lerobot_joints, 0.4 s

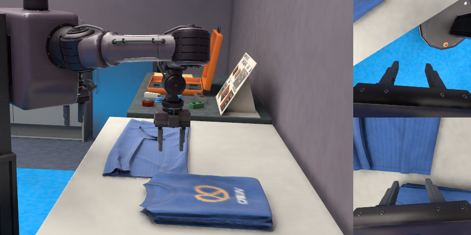R joints 104 62 -114 123 -77 -1 -87, 381 -251 907, 0 0 -100, 84 -54 0, 56. L joints 88 62 -100 140 -83 -9 90, 291 205 902, -1 0 -100, -98 -21 1, 56. Torso joints 730. Base. Camera -577 -1328 1387, 65 72 -26, 75 -66 4
{"right_j1.pos": 103.8, "right_j2.pos": 61.9, "right_j3.pos": -114.3, "right_j4.pos": 123.5, "right_j5.pos": -76.6, "right_j6.pos": -1.3, "right_j7.pos": -87.1, "right_grip.pos": 51, "left_j1.pos": 88.5, "left_j2.pos": 62.0, "left_j3.pos": -100.2, "left_j4.pos": 140.2, "left_j5.pos": -83.4, "left_j6.pos": -8.7, "left_j7.pos": 89.7, "left_grip.pos": 51, "t1.pos": 729.7, "forward.pos": 0.0, "left.pos": 0.0, "turn_left.pos": 0.0}

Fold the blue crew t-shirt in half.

{"right_j1.pos": 102.3, "right_j2.pos": 60.9, "right_j3.pos": -113.8, "right_j4.pos": 120.6, "right_j5.pos": -76.0, "right_j6.pos": -1.4, "right_j7.pos": -74.5, "right_grip.pos": 51, "left_j1.pos": 94.8, "left_j2.pos": 50.6, "left_j3.pos": -105.7, "left_j4.pos": 137.2, "left_j5.pos": -79.5, "left_j6.pos": -6.4, "left_j7.pos": 102.7, "left_grip.pos": 51, "t1.pos": 734.9, "forward.pos": 0.0, "left.pos": 0.1, "turn_left.pos": 0.0}
